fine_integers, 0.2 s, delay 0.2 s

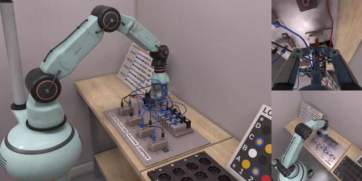R 551 -89 92, -10 -20 -97, 62 -77 10, 2, tips 0 -10 147, 5 7 146, -8 5 147. Camera -279 -1015 755, 53 73 -44, 81 -59 -2
55073,-8876,9222,28051,9732,-2362,193,0,-981,14714,470,653,14595,-778,460,14723

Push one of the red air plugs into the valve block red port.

55120,-8908,8878,28313,9957,-1835,33,0,-350,14416,422,573,14578,-320,-238,14417
